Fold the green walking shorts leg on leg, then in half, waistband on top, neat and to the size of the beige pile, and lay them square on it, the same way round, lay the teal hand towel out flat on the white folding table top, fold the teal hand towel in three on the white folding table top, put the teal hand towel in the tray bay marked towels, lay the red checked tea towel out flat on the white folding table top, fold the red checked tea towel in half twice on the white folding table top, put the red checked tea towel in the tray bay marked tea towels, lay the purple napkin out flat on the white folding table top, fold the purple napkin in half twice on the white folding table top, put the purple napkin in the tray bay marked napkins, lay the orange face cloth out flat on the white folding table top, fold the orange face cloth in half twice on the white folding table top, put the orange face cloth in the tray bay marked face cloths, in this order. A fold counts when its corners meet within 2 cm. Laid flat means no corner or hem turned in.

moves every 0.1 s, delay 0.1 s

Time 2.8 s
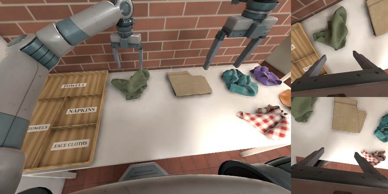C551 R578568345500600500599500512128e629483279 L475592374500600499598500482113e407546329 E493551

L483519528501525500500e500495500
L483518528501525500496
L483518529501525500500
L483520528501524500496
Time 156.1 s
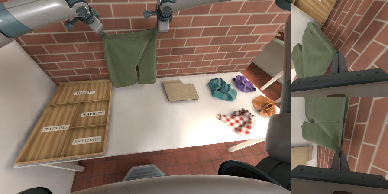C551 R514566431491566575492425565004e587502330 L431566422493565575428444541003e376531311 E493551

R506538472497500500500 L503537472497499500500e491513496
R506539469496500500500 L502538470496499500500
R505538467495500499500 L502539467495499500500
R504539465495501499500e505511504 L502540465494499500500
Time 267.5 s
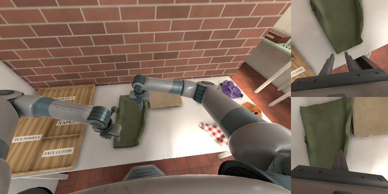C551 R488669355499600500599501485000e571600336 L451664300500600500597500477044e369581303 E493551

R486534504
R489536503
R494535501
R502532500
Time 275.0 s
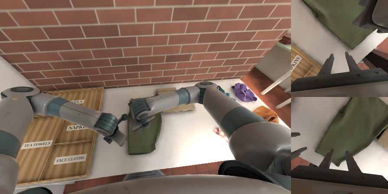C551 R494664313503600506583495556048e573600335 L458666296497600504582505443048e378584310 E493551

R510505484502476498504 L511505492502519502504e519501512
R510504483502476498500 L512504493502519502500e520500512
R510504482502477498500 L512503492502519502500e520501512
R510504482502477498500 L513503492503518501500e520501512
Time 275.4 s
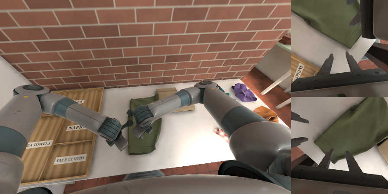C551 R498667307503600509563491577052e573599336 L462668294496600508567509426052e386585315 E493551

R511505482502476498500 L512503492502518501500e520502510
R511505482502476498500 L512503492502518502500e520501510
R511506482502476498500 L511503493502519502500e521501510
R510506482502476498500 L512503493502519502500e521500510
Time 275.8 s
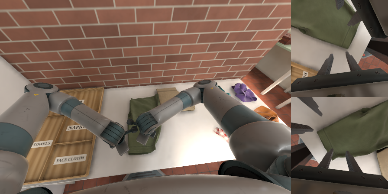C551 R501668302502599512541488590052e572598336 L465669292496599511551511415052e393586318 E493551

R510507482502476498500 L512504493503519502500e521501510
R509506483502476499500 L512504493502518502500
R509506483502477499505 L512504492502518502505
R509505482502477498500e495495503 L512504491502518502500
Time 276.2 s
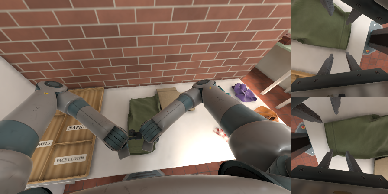C551 R504671297500599515516486598052e572598337 L469671290497599514532514406057e400586321 E493551

R509504482502477498500e493495503 L512504491502518502496
R508504485502480498497e494496503 L511503493502516501500
R507503488502484499500e497497502 L509502494502513501500
R505502492501490499500
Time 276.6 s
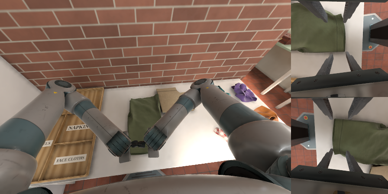C551 R506672293498599517496483598054e570597337 L472672288498599516517517403053e405587323 E493551

hold
hold
L500499499500501500500
hold
hold
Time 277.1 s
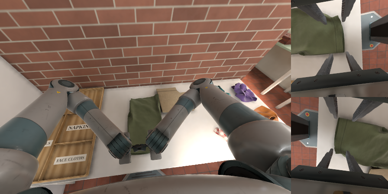C551 R507672291498599517489483598054e569597337 L473672288498598517511518402053e408587324 E493551

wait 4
R499500499
hold
hold
hold
R500507499499500500500 L500508500499500500500
R499515499498500500500 L501518500497500500500
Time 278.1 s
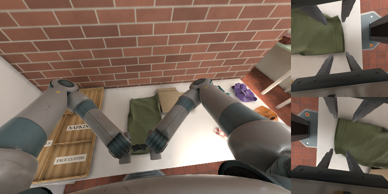C551 R507673291498599517489483598054e569597337 L473672288498598517511517402053e408587324 E493551

R499524500496500500500 L502528501496500500500
R499529499495499500500 L503532501495499499500
R500530499494499499500 L503533499494499499500
R501528498495500499500 L502530498494499499500e495510494
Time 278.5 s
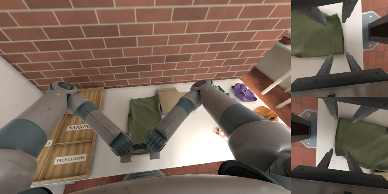C551 R506679292498599514489486598054e571599336 L473679288498599514511514402053e406590322 E493551

R500525498496500500500 L501527498
R500522497 L500523498
R500520499 L501519498
R500517499 L501516499
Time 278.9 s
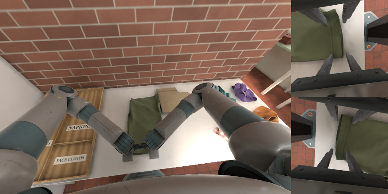C551 R506687291499600509489491599054e573602334 L474688288499600509512509401053e405594320 E493551

R500513499 L501512499
R500509499 L501509499
hold
hold
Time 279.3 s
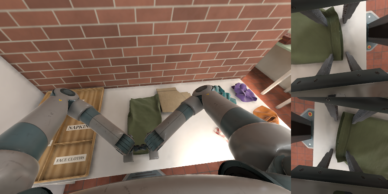C551 R506692291499600508488491599054e574605333 L474692288499600509512509401053e405596319 E493551

hold
hold
R500501501501500500492 L500502501500501500493
R499501503502500500485 L500502503501501500485
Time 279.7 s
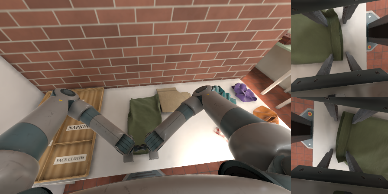C551 R506692292499600509489491599047e574605333 L474692288499600509512509401047e405596319 E493551

R499501504502500500500 L500502503502500500500
R499501504502500500490 L499502503502500500492
R499501506502500500490 L499501504502500500500
R499501506503500500493 L499502503502500500492
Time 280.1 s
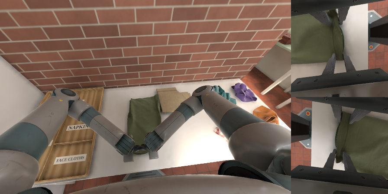C551 R506692293498599511489489599029e574605333 L474692289499599511512511401031e405596319 E493551

R500500506e498496502 L499502504502500500500
R500501506503500500491 L499502504502500500490
R499500506503500501500 L499502505503500501490
R499501506503500501493 L499503505503500501494e497506496
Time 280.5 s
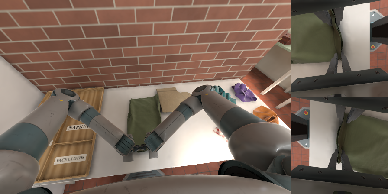C551 R506692295498599514489486598016e573605333 L474692291499599514511514402015e405597319 E493551

R500500506503500500500 L499503506e496506496
R500500506503500500500 L499503506502500500495
R500500506503500500500 L499503506503499500495
R499501506503500500500 L499503505
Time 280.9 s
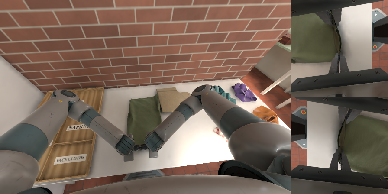C551 R506692297497599517489483598009e573604334 L474692293498599517511517402006e405598319 E493551

L499503504
hold
L499503501501500501500
L499503501
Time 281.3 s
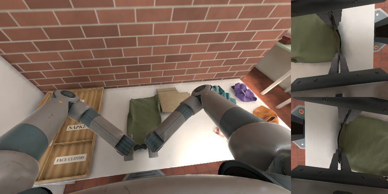C551 R505692297497598518489481598009e573604334 L474692294498598518512518402006e405598319 E493551

hold
hold
R500494505 L499496505500500500500
R500486510499500500500 L499489510499500500500
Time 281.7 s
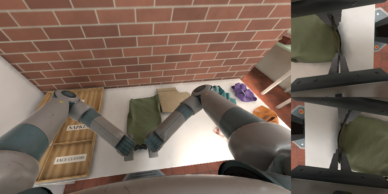C551 R505692297497598518489481598009e573604334 L474692294498598519512519402006e405598319 E493551

R499476517498500500500 L499479517498500500500
R498470522497500500495 L499471521497500499500
R497466525 L499466525
R497467527498500499500 L497465527498500499500e488457511
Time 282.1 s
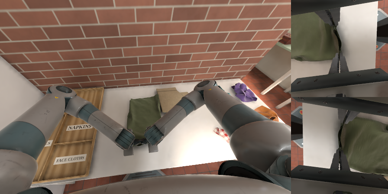C551 R505684303497599516489484598005e575596337 L474685299498599516512516402005e402590321 E493551

R496468529 L496466530
R496469531499500500500e507462512 L496467531499500500500
R497470533499500500500 L496467533499500500500
R497469535499500500500 L497468534498500500500
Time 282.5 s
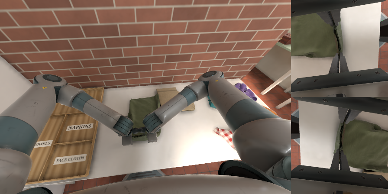C551 R504675312498599515488485598005e577588340 L472676308499599515512515402005e399580323 E493551

R497467535 L497468535
R496465534499500500500 L496468534498500500500
R496465533498500500500 L497467534
R496466532 L498467533499500500500
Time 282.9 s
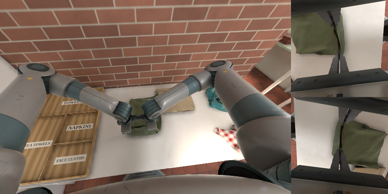C551 R503664324498599513488487598005e580573343 L471665320498599512512512401005e395565324 E493551

R496468531498500500500 L497468534499500500500
R496470532 L496470534498500500500
R496473533498500500500 L495473536498500499500
R496476535497500500500 L495476537497500499500
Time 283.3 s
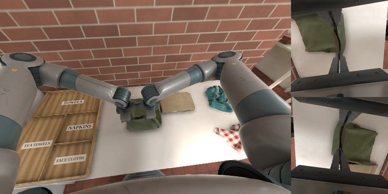C551 R502656333498599511488489599005e582567344 L470656330498599511512511401005e393558324 E493551

R496479538496500499500e503487501 L495478539496500499500e497480499
R496481540496500499500e499481502 L495481540496500500500
R496485541496500499500 L495485541496500500500
R494488541496500500500 L495489541496500500500
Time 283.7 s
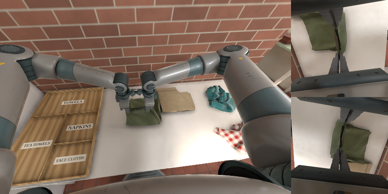C551 R501649345499600507488493599005e583560344 L469650342499600506512506401005e392551323 E493551

R493495541496500500500 L494495540496500499500
R493501540495500500500 L494500540495500499500
R494507541495500500500 L494506541495500499500
R495511541495500500500 L496510542495500499500
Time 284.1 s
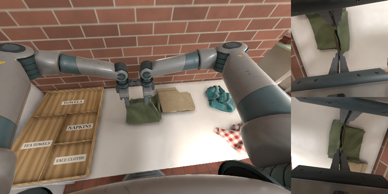C551 R498648360500600500488500599005e579558345 L467649357500600500512500401005e394551324 E493551

R495514541495500500500 L497513541495500499500e522516509
R494516540496500500500 L497514540496500499500
R494518538496500499500 L496516538497500500500
R496521536497500499500 L494520536497500500500
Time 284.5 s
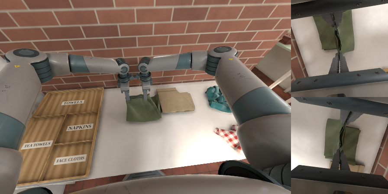C551 R497653371500600495488505599005e575562345 L466654368501600494512494401005e398556326 E493551

R498524535497500500500 L494523535497500500500
R499525534498500500500 L494526533497500500500
R499524528498500500500 L496524527
R499520521 L497520521499500500500
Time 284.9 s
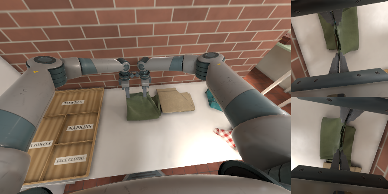C551 R496662383500600490488510599005e564570345 L464662380501599490511490401005e408565328 E493551

R499512512 L498512512
R499506505500500500500
hold
L499500499
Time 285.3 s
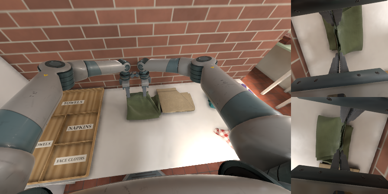C551 R495666387501600490488510599005e561573345 L464666383501599489511489401005e411568329 E493551

hold
hold
R500502503501500500500 L500503503501500500500
R499505508502500500500 L500507507502500500500
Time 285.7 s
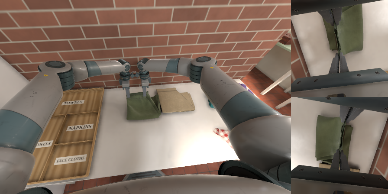C551 R495666387501599490488510599005e561573345 L463666384501599490512490401005e411568329 E493551

R499510513504500500500 L500512512504500500500
R499514516505500500500 L499516516505500501500
R498517518506500500500 L499518518506500501500
R498518518506500501500e485510499 L498520518506500501500
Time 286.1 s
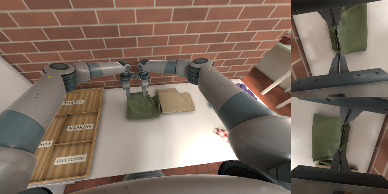C551 R495669391501600493488507599005e559575345 L463670388501600493512493401005e414571329 E493551

R498519518506500501500 L497520518507500501500e514514501
R498519517506500501500 L497520518507500500500e514514501
R498519517506500501500 L497520517507500500500
R498520516507500501500 L498520516506500500500
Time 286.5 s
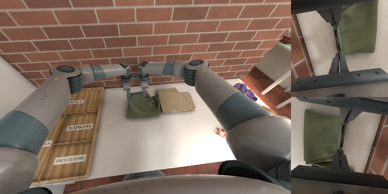C551 R494675397500600499488501599005e555577344 L462676394500600499512499401005e417574329 E493551

R499522515506500501500 L497521515506500501500
R499521514506500500500 L497521514506500501500
R500518512505500500500 L498518512505500501500
R500515509505500500500 L498515509505500501500
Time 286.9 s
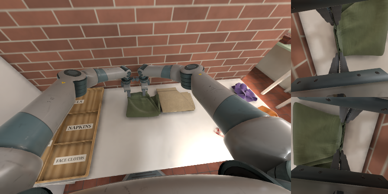C551 R494681402499600505488495599005e552581343 L462682399499600505512505401006e421578329 E493551

hold
R500504503
L500500500501500500500
hold
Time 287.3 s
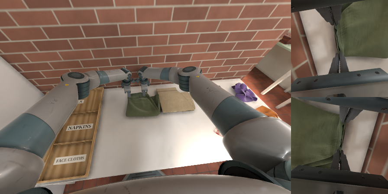C551 R494685404499600508489491599005e550584342 L461685401499600508512508401006e423581328 E493551

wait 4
R500498498
L500498498
R501498498
hold
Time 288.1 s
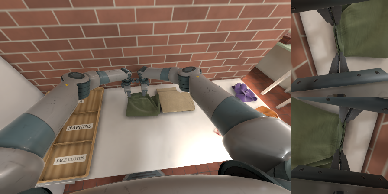C551 R494685404499600509489491599005e550584342 L461685401499600508512508401006e423581328 E493551

L500499498
hold
hold
R500498500501500500514 L500499500501500500514
R500498502502500500517 L500498502503500500516
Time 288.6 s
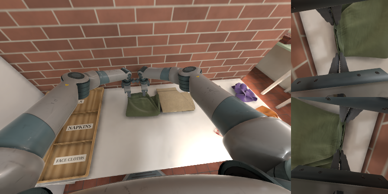C551 R494685404499600509489491599005e550584342 L461685401499600508512508401006e423581328 E493551

R499497504504500501500 L500497504504500500500
R499497506505500501514 L500496506505500501514
R499496509506500501500 L499495509506500501500
R499495511507500501513 L499494512507500501513
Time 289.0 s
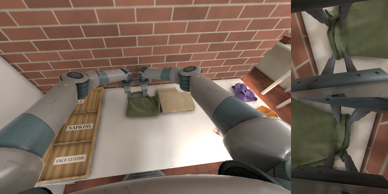C551 R494684406498599512489488599036e551583342 L461685402499599511512511401036e422581328 E493551

R499492514508500501500 L498493514508500501500
R499489516509500501508 L498490515509500501508
R499484514508500501500 L498486512508500501500
R499480509507500501500e504488503 L499481508507500501500e495486502
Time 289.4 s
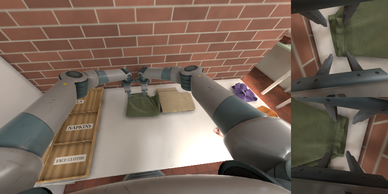C551 R493683410497598519489480597057e552582343 L461684407498598519511519403056e421580328 E493551

R500472502e508482505 L500473502
R500466496503500500500e511477506 L502466497503500500500
R501463492501500500500 L502462493501500500500
R502464488499500500500 L502463489499500500500
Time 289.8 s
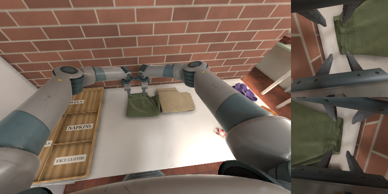C551 R493676412497597525489474596057e556577344 L461677409497597525511525404056e418574329 E493551

R506468483497500500500 L502467483497500500500
R511471478495500499504 L502471476495500499505
R517475472494500499500 L503475467494500499500e484480498
R522476467493500499500 L504477460493500499497e484480498
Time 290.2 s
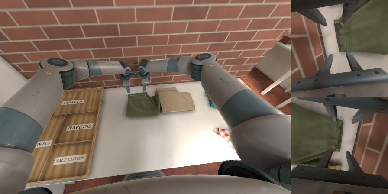C551 R494665408497597524489476596061e562569346 L461666405497597523511524404062e412565329 E493551

R529479459493500499500 L504479454493500499500e483480497
R536482452493500499500 L504480449493500499500
R543484446493500499500 L503483443493500499500
R546487443492500499503 L502486440493500499500
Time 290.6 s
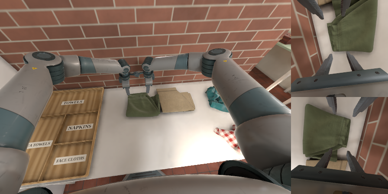C551 R502659397498598517489482598061e574564345 L463660392498599517512517402059e406559328 E493551

R543490448493500499500e549490488 L501491443493500500500
R536494456494500500496e539492489 L501494452494500500500e486493495
R524497470e523496493 L500497467496500500504
hold
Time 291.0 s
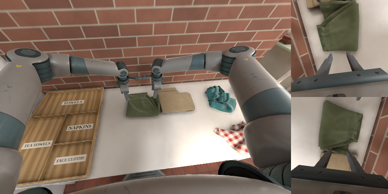C551 R515656382498599511489489599060e590560342 L463657375499599511512511401059e398555326 E493551

hold
L500499497499500500497
hold
hold
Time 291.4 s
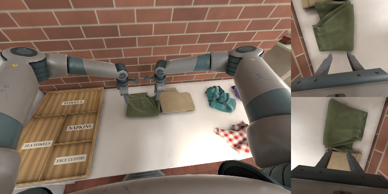C551 R519656378498600509489491599060e594560340 L463657371499600509512509401060e397554325 E493551

hold
hold
R499506487501500499505 L504507489
R497514474501500499504 L509516480501500500504
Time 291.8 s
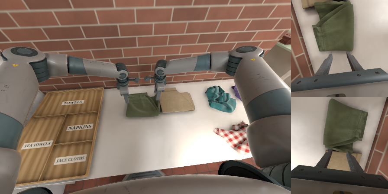C551 R519656377498600509489491599061e594560340 L463657371499600508512509401060e397554326 E493551

R496525460502500499500 L515526470502501500500
R495533454503500500500 L518531465503501500500
R494537457503500500500 L518534466504501500500
R493539465503500500500 L516535471504500500500e510524502
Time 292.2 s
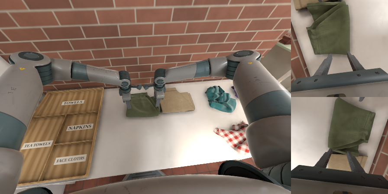C551 R517664366499599511489489599064e594564340 L468665363498599511511511401064e398558326 E493551

R491540475e489527500 L513537478e512525502
R491540483501500500505e486527500 L510537485502500500505
R492538489e487525500 L506535491
R495535493501500500497e489524499 L504533496501500500497
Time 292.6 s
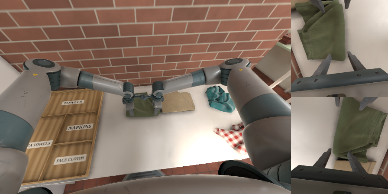C551 R515676359499599513489487598069e592572340 L472676356498599514511514402069e402565327 E493551

R497531496 L502531498
R498527498 L501528500
R499524498 L500525501500500499500
R500521499 L500522501
